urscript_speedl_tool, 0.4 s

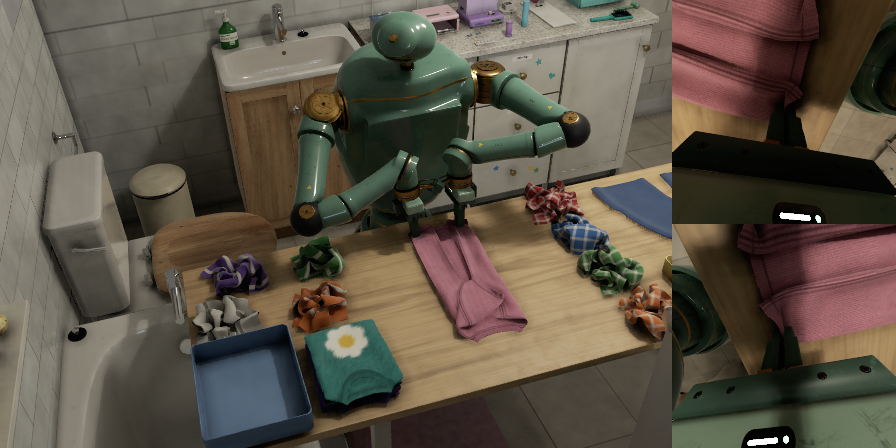R 134 1226 1512, 13 99 -9, 22 -12 -97, 4. L 262 1226 1547, 2 99 -12, -22 12 97, 3. Base. Camera 1243, -4 62 79, 100 7 0

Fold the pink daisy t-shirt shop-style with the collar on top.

speedl(in_tool([0.010, 0.043, -0.083, 0.09, -0.01, 0.01]), a=5) # right
rq_move(246) # right
speedl(in_tool([0.003, -0.048, -0.085, -0.08, 0.01, 0.00]), a=5) # left
rq_move(247) # left
set_base([0.000, 0.000, 0.000])
